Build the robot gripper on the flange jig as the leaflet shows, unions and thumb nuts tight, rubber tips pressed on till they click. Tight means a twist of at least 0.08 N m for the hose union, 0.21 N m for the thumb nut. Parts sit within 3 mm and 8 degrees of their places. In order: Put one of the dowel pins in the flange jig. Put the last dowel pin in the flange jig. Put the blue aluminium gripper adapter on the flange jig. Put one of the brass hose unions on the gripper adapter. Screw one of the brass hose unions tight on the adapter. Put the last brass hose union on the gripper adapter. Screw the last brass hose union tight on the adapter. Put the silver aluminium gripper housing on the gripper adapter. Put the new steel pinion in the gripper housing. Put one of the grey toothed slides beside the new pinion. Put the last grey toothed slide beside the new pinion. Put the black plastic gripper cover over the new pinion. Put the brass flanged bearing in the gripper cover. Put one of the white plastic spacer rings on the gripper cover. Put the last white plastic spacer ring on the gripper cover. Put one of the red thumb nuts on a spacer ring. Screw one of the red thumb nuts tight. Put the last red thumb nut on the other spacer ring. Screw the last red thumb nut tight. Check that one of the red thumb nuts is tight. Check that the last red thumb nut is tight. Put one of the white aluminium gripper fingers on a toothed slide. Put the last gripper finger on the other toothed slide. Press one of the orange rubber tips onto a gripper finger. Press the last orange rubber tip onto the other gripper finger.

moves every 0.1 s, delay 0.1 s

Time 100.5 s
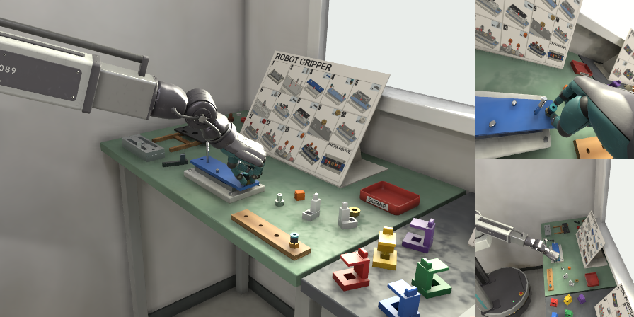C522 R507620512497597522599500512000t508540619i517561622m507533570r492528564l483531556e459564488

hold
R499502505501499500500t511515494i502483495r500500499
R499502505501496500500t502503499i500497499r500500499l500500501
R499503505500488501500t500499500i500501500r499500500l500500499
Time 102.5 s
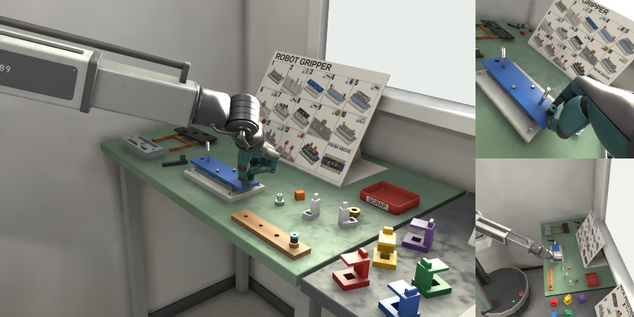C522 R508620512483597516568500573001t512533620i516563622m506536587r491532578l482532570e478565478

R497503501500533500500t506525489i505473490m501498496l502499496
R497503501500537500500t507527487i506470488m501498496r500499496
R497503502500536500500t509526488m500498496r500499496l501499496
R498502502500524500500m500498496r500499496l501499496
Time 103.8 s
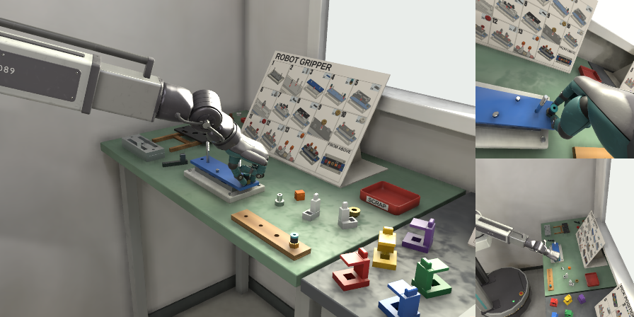C522 R507620513494597522596500528000t505537618i516563622m507533578r492530571l484530561e462565485

R500499501t502497501i500501500
R499494501t503496501i500502500
R499488500
R500485500
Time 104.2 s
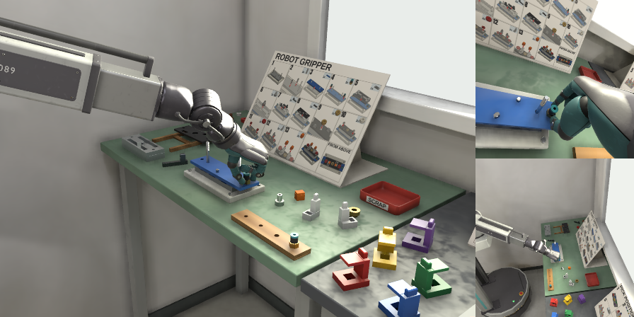C522 R507618513493597522596500528001t508533619i516565622m507534579r492530571l483530561e462562485

R501485501t503495501i500502500m500501503r500500503l500500503
R501490501t505495502i500503501m500501505r500501503l500500504
Rt505495502m500501505r499501503l499502507
Ri499502501m500501503r499501503l499502505
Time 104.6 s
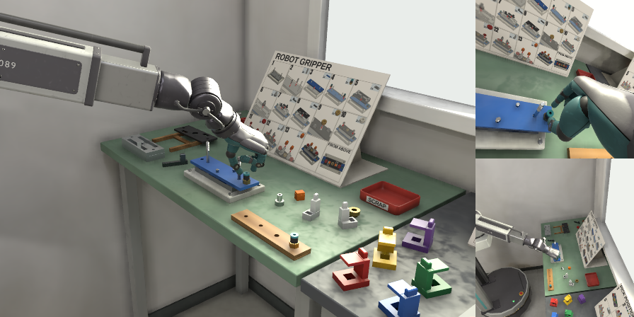C522 R507613513493597522596500528007t512529620i516567623m507534582r492530574l483530564e462559485

Rt502498501m500501503r500501503l499502504
Rm500501503
Rr500500501l500501502
hold
hold
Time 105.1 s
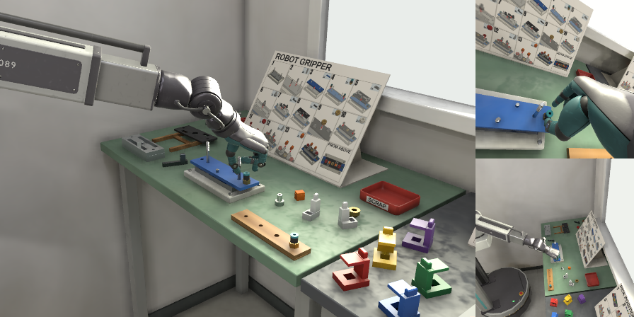C522 R507613513493597522596500528011t514526622i515569623m507536587r491531578l482532570e462559485

Rl500500501
hold
R501500500
hold
R501500501500499500500t501501500i500499500
R500500501500496499500
R500500501500492499500
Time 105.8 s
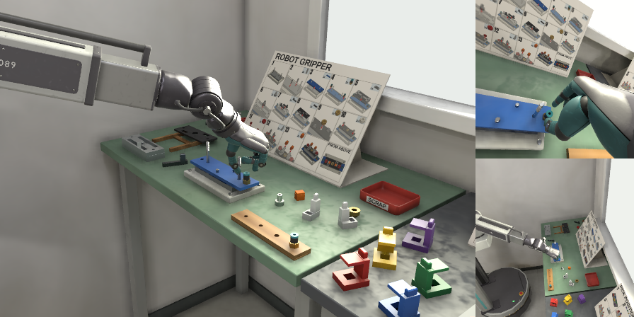C522 R507613513493597522595500530011t515526622i515568623m507536587r491531578l482532570e462559484

R501501501500490500500
R501504501500492500500
R500510501500496500500
R500515501
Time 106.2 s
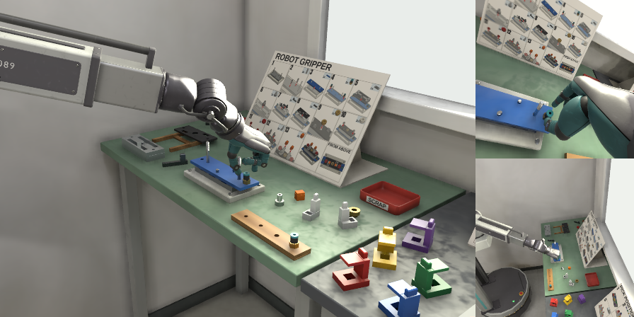C522 R507616513491597521591499541010t515527622i515568623m507536587r491531578l482532570e464561483

R501517501500499500500
R501514501
R500507500
R500503500
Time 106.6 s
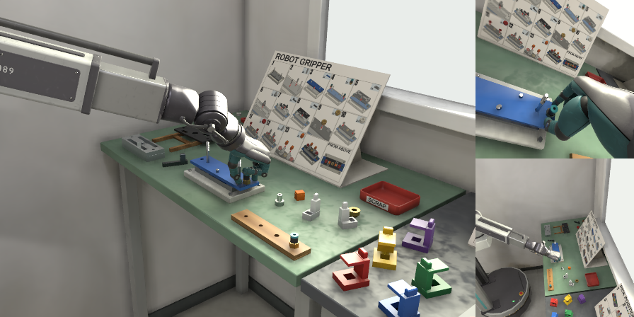C522 R507620513491597521591499542009t516527621i515568623m507536587r491531578l482532570e465565483

Rt499500501
hold
Rt499501501i501496500
R500504502499500501500t499503500i501494499
R500505502t499504500i501494499
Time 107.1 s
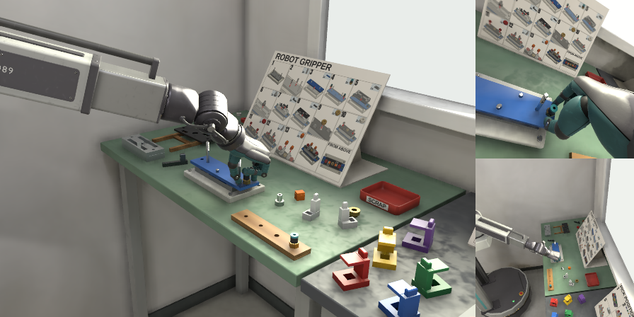C522 R507620513490597520591500541007t516528622i516565623m507536587r491531578l482532570e465564483

Ri499502500
R500504501500504499500i499504500
R500504501500512499500t499504500
R500505502500521500500i500503500
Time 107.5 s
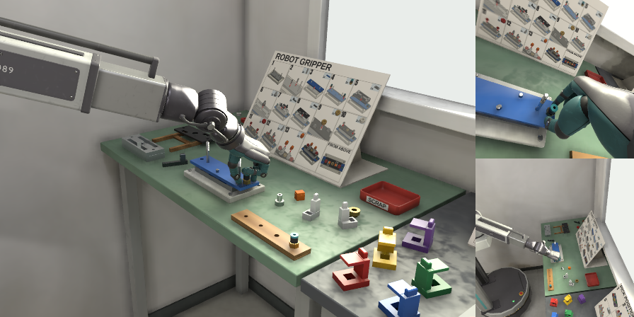C522 R507620512492598520594501534007t515530622i515568622m507536587r491531578l482532570e464564484

R499505502500531500500t500504500i500504500
R499505502500532499500i500504500
R500504503500519498500t502503501i500504501
Rt502499500i500502500
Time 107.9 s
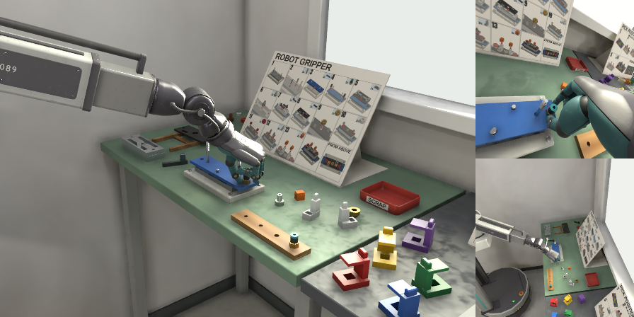C522 R507620512500598522600501498006t512533621i515572623m507536587r491531578l482532570e457564492

Rt504509497i501490499m500500498r500499497l501500499
Rt506520492i503477495m500498496r500499496l501499496
Rt507529486i505469490m500498496r500499496l502499496
Rt507528486m500498496r500499496l502499496
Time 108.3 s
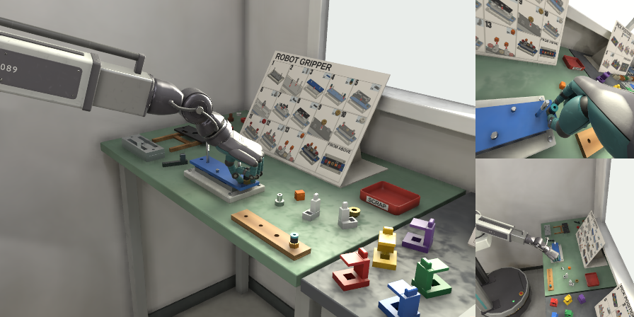C522 R507620513500598522600500497000t512536620i516563622m507534584r491530575l482531567e457564492

Rt503515496i503485496m500500498r500499498l501500499
Rt501502500i501498500m500501501r500500501l499501502
Rt500499500i500500501m500501503r500501502l499500502
Rt501500500l499500502
Rt501501500l500500501
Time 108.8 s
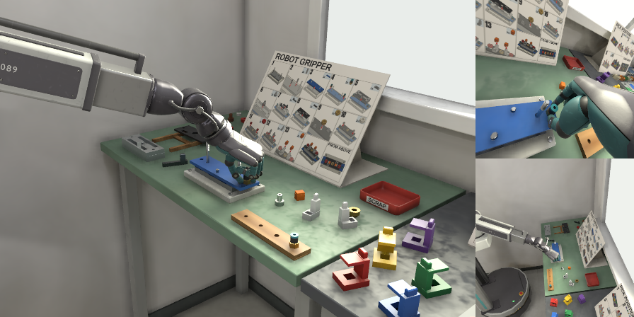C522 R507620513501598522600500497000t511534620i516565623m507535584r492531576l482531567e457564492

Ri500497499
Ri500496499
Rt501502500i500498499
R500504501501499500500i500500499
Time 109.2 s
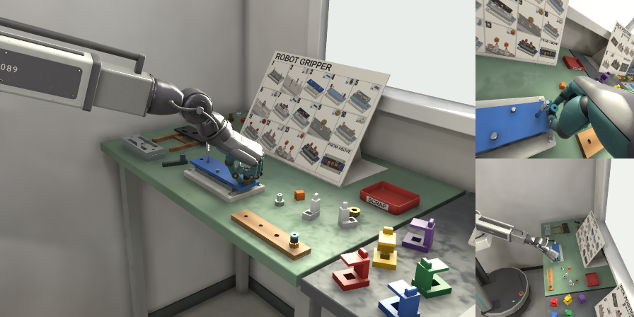C522 R507620513501598522600500497000t511534620i516564622m507535585r492531576l482531567e457564492

R500504501501496500500t502503500
R501504501500488500500
R502504501500475500500t504496502i500506501m499501502r500500501l500501503
R503504500500465500500t503496502m499501501l500501502
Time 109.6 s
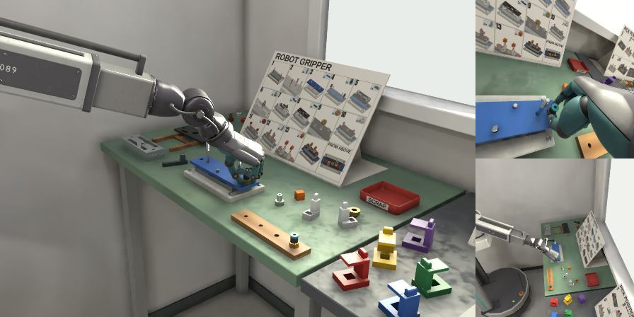C522 R507620513496598522599501516001t514535620i516567622m507535585r492531576l482532568e459564488

R503504501501471499500m500500499r500500499
R502504501501486499500l501500500
R501504501501496500500
hold
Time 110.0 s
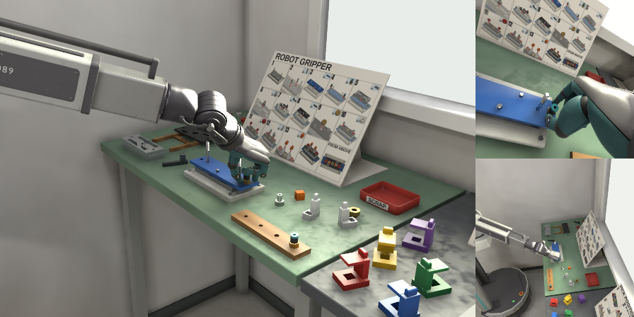C522 R507620513491597521591500541005t517533621i516571623m507535585r492531576l482532569e465565483

hold
Rt499507498i501491499m500500499r500499498l501500499
Rt500519493i502479495m500499496r500499496l501500497
Rt502529487i504469490m500498496r500499496l501499496
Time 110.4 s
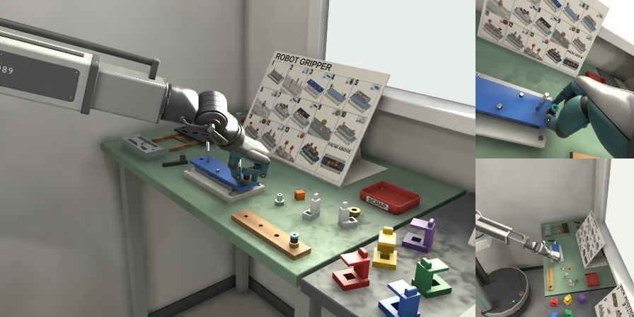C522 R507620513491597521591500541000t517535620i516564622m507535583r492530575l482532567e465565483

Rt502528486i504473490m500498496r500499496l501499496
R501504501500505500500m500499496r500499496l501500496
R501503502500513500500m500499496r500499496l501500496
R500503502500523500500m500499496r500499496l501500496
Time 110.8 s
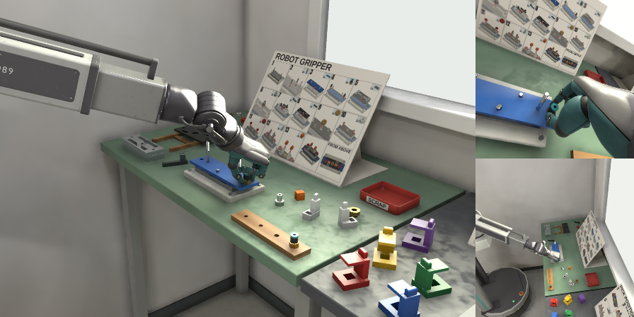C522 R507620513492597522594500533000t517536620i519563622m507533578r492529570l483531561e463565484

R499504502500533500500t503527486m500499496r500499496l501500496
R500503502500531500500t505527487m500499496r500499496
R501503502500517499500
Rt510526487i501473489m500500497r500500497
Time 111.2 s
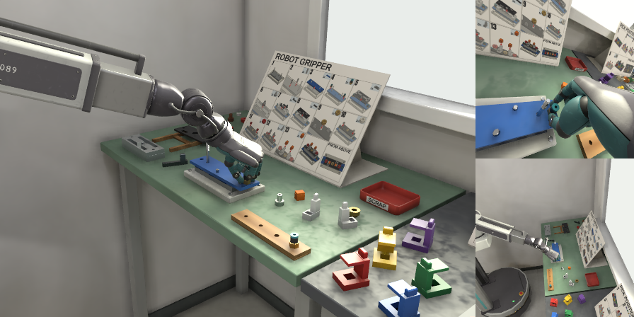C522 R507620513501597523600500496000t511537619i520563622m507532573r492528566l483531557e456565492

R502503500
Rt512526487m500501498
hold
Rt509518492i502482494
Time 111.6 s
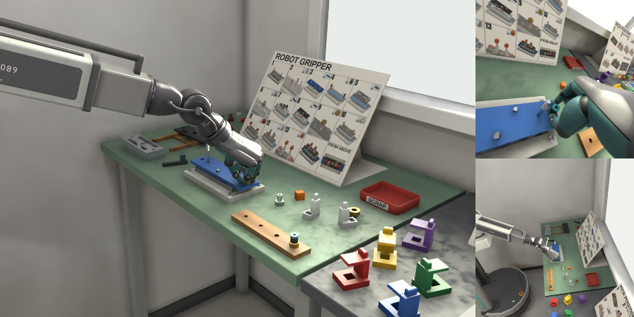C522 R507620513501597523600500496000t511537619i517564622m507533570r492528565l483531557e456565492

Rt502504499i501496499m500500501r500500499
Rt499500500i500501500r500500501
Rt499500500r499500500
Rt499500500r500500499
Rr500500499
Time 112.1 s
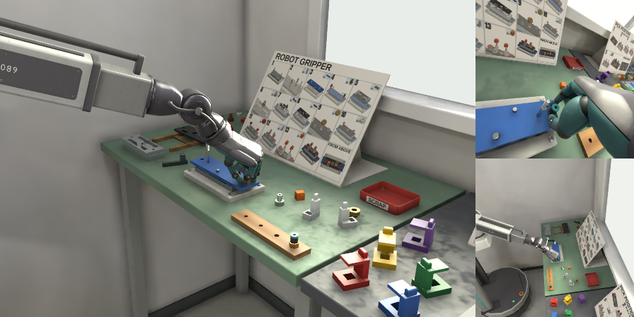C522 R507620513501597523600500496000t512535619i518566622m507533571r492528566l483531557e456565492

Rt504496503i498506501m500504515r499503512l499501513
Rt502498502i498504501m500502508r499502506l499501505
Rt500499500i500499500m500500498r500500498l500500499
Rt499500499m500498491r501497494l501499495
Rm500498493r501498495l501499496
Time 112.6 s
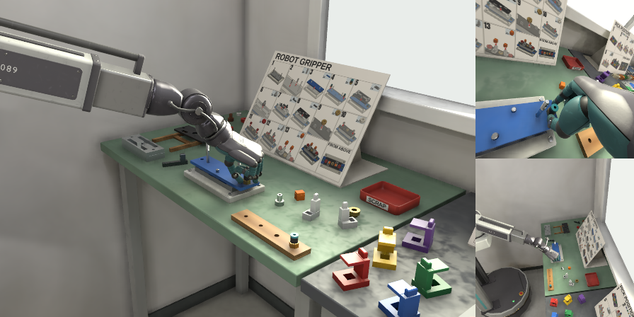C522 R507620513501597523600500496001t513534619i517568623m507534576r492529570l483531561e456565492

Rt499500500r500500497
Rr500500498l500500498
Ri501499499l500501499
Rr500500499
Ri501498499
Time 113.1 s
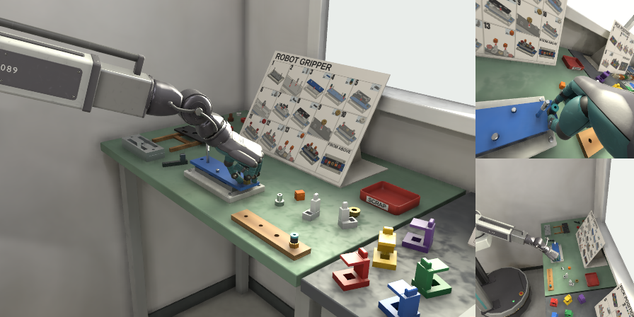C522 R507620513501597523600500496000t512534619i518566622m507532572r492528566l483531557e456565492

Rt500497502i499503501m500501504r500501503l500500503
Rt503493503i498505501m499504515r499504512l499501514
Rt503494503i498507501r499503511l499501512
Rm500502508r499502506
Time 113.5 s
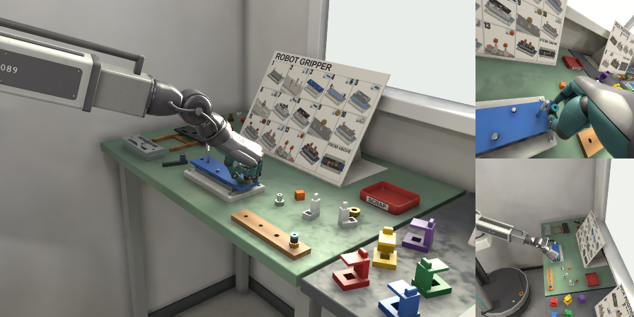C522 R507620513501597523600500496005t513533619i516571623m506535584r492531576l482531568e456565492

Ri499503500l500501501
Rt502493502i499500500m500501501r500500501l500501502
Rt503491502i500497500
Rt503490503i500497500
Rt503489503
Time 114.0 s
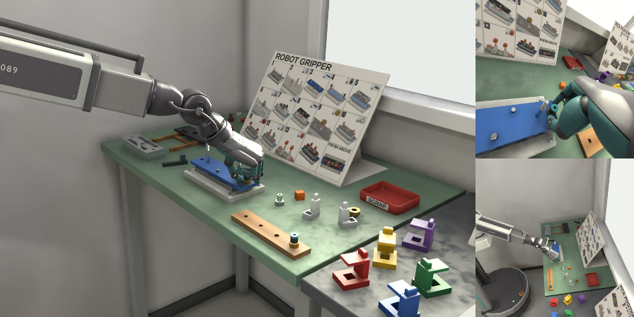C522 R507620513501597523600500496007t514532620i515572623m506537586r492531579l482533570e456565492

Rt503488503
Rt504487503r500500499
Rt503487503
Rt502488503
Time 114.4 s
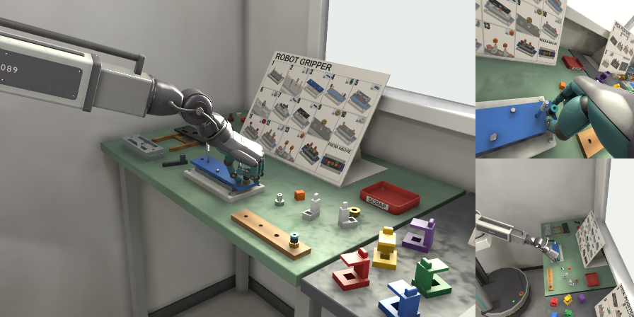C522 R507620513501597523600500496011t517528621i515570623m506537587r492531578l482533571e456564492

R500504502500497500500t501488503
R500504504500488499500t500487503
R500504505500479497500t499487503
R500505505501475496500
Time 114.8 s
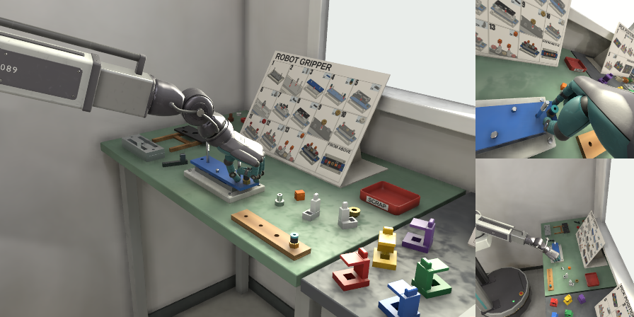C522 R507620514499597523599498512013t518525622i515570623m506537587r492531578l482533571e458565489

R500506505501474496500t498488503
R500506505501474496500t497488502
R500506505502477496500t495489502
R501507504502487497500
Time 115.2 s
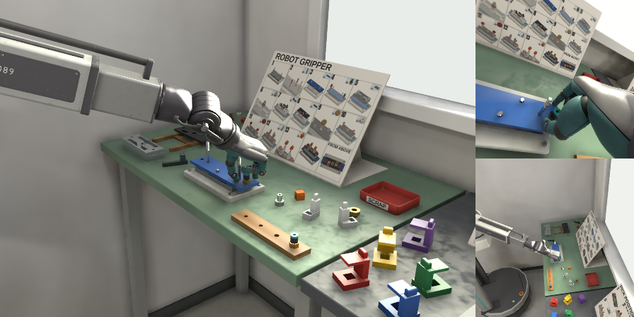C522 R507619515495597523590494543015t519524622i515570623m506537587r492531578l482533571e464566483

R503507503501495498500t494490502
R503508503500499499500t493491502
R504508503t492493501
R504508503t491495501
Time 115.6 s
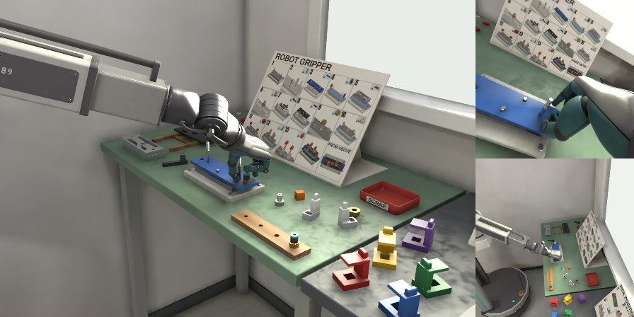C522 R508619516495597523586493550019t519520623i515570623m506537587r492531578l482533571e466566483

R504508502t491497501
Rt490499501
Rt489501500
R501509501t488501500
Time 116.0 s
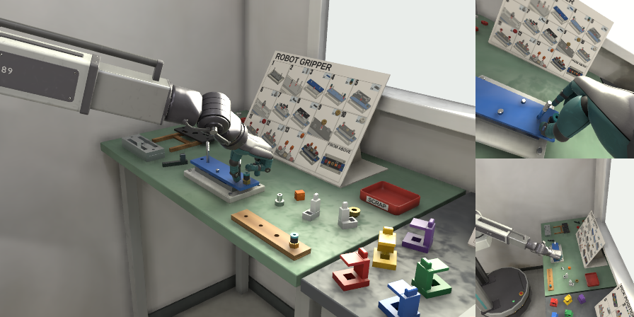C522 R509619517494597523587494550022t519517624i515570623m506537587r492531578l482533571e467566483

Rt487503500
R501508501t487504499
R501506501499499500500t486505499
R501504501498499502500t486506498
R500504500t487507498
R498503499t492506498
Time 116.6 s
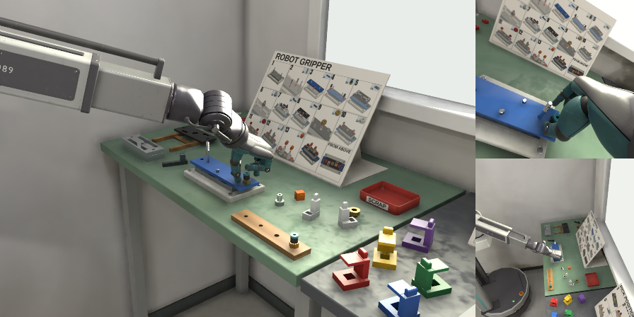C522 R509619517491597521587497550017t511521623i515570623m506537587r492531578l482533571e468565484

R498503498t494506498
R499504499t495505498
R500503499
Rt496503499
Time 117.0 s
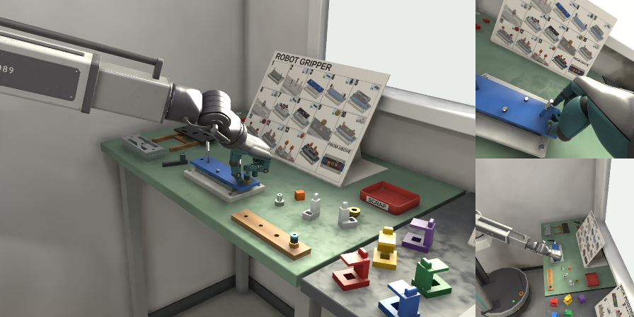C522 R507619516492597521586497550013t510526621i515570623m506537587r492531578l482533571e466565484

hold
Rt497502500
Rt498502500
R502501500500497500500t499501500
R503501499500496500500t499501500
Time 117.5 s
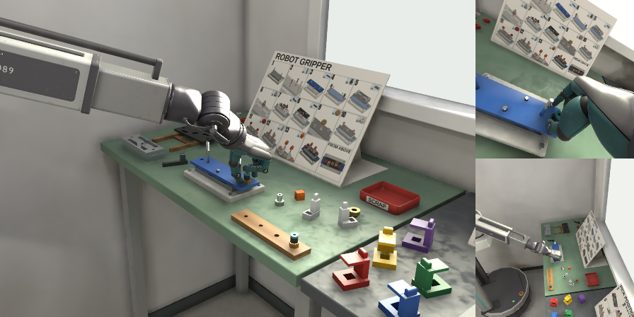C522 R508619516491597521586497552012t511526622i515570623m506537587r492531578l482533571e467565483

R503501500500497500500t500501500
R502501500t500501500
hold
Rt500501500
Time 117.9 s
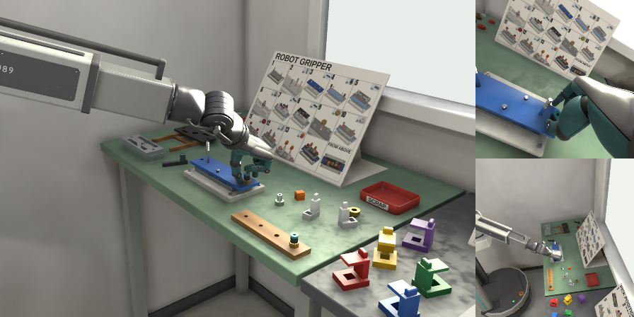C522 R508619516491597521584497554013t514525622i515570623m506537587r492531578l482533571e468565483

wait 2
R501501502
R502500503500501499500t500501500
R504500503t501501500
R505501504
R505501504
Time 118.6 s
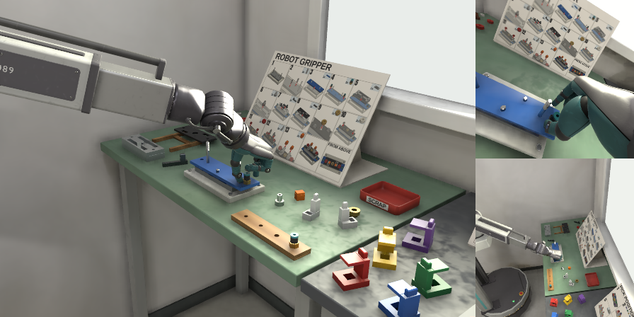C522 R509619516491597521585496553016t514522623i515570623m506537587r492531578l482533571e469565484

R505501505t501504499
Rt501506498
Rt501509498
Rt501511498
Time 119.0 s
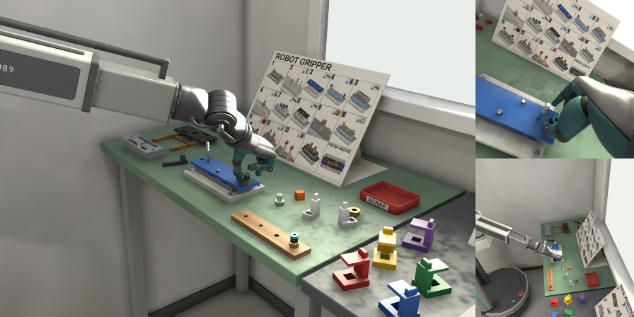C522 R510619517491597521585496553020t515518622i515570623m506537587r492531578l482533571e470565484

Rt501512498
Rt501513498
R503501502t501514498
R505500503
R506500503t498513497
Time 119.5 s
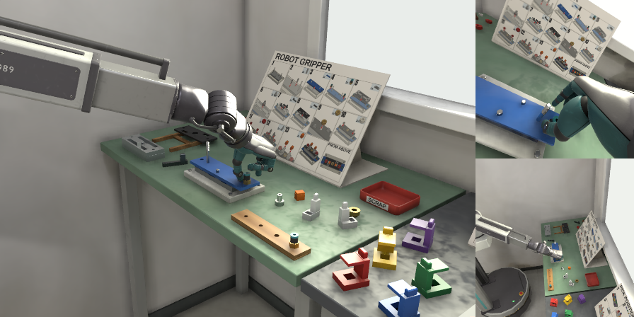C522 R510619518491597521585496553015t518524622i515570623m506537587r492531578l482533571e470565485

R505501502t496511497
Rt494507498
R503500500t493506498
Rt492505499
Rt491504499
Rt490504499
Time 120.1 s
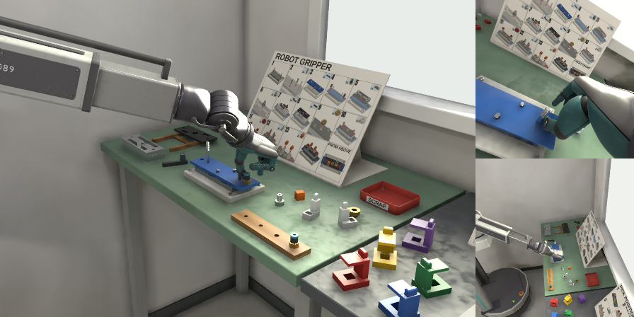C522 R511619518492597521585496553011t519527622i515570623m506537587r492531578l482533571e471565485

R502499501t490504499
R502497501t489503499
R502494501t489503498
R502491500
R503488499t491503498
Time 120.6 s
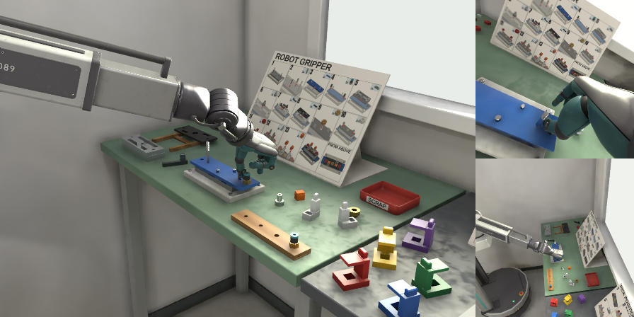C522 R511617519492597521585496553011t515528621i515570623m506537587r492531578l482533571e470563486

R502488498t491501499
R501488499t494498500
R501489499t495496500
R501492499t495495501
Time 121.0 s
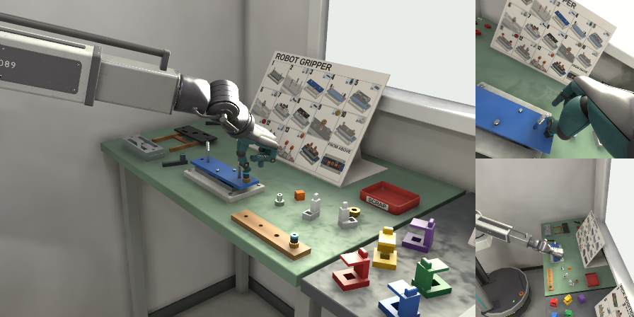C522 R511613519492597521585496553008t512530621i515570623m506537587r492531578l482533571e470560486

Rt496494501
Rt496494501
Rt497494501
Rt498494501
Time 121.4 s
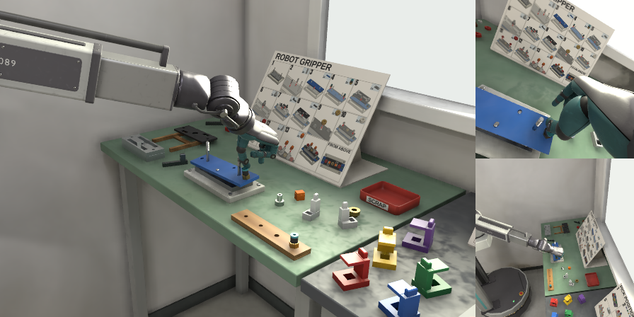C522 R512612519492597521585496553011t512528621i515570623m506537587r492531578l482533571e471559486

R500500499t498493501
R500502500t499493501
R501504500t499492501
R501506500
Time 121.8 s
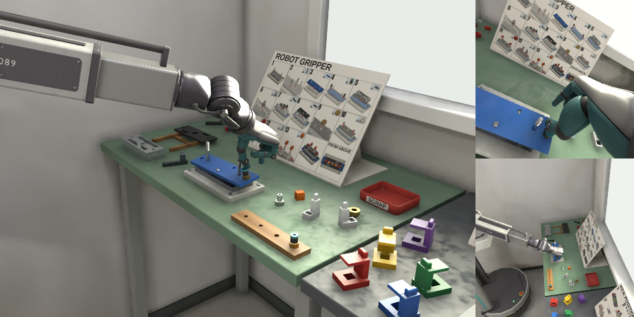C522 R512613519492597521585496553012t513527622i515570623m506537587r492531578l482533571e471560486

R501506501t500492501
R501505501
R502503502t501493501
R502501503
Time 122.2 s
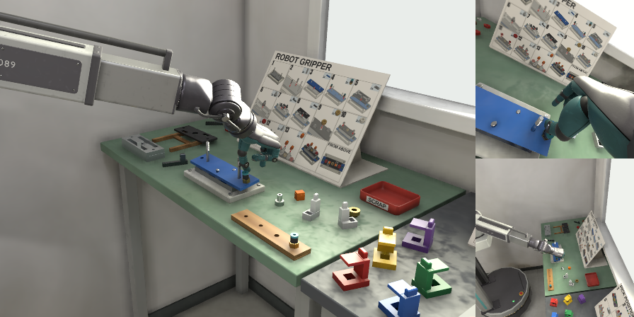C522 R513614519492597521585496553014t513525622i515570623m506537587r492531578l482533571e472561486

R503498504
R503495504t501496500
R502492503
R501492502t501504500
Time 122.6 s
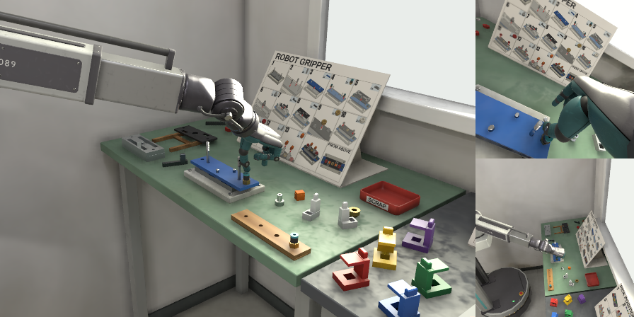C522 R514613521492597521585496553020t514519622i515570623m506537587r492531578l482533571e473560487

R501493501t501505500
R501494501t500505500
R501496500
hold
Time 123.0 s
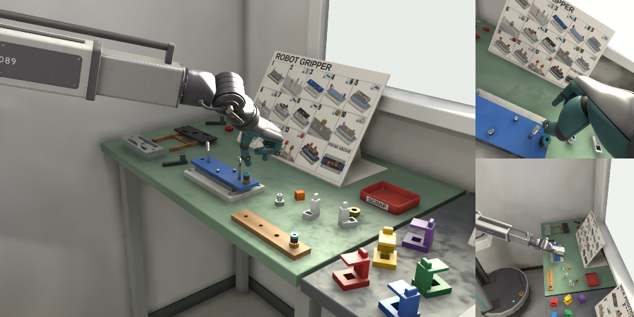C522 R514610521492597521585496553015t515524622i515570623m506537587r492531578l482533571e473557487

hold
hold
R503499489498500499500t500501500i500498500
R505498475495500497500t500502499i500497499m500499499r500500498l501500499
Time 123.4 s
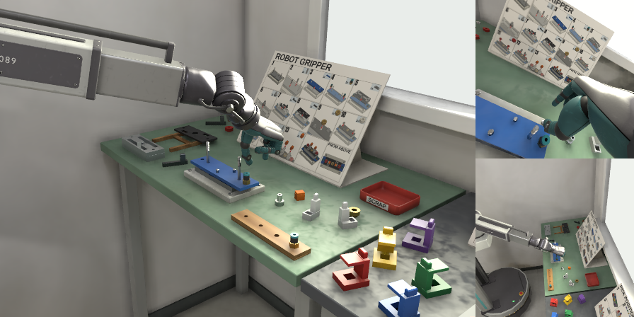C522 R515610517493598519585496553013t515525622i515569623m506537587r492531578l482533571e473557486

R507496461491499495500t500502500i500498500m500499500r500500499l501500500
R509495452488499493500t500502500i500498500
R512495446484498491500t500501500m500500499r500500499l501500500
R514495444481498489500i499500500m500501500r499500500l500500501
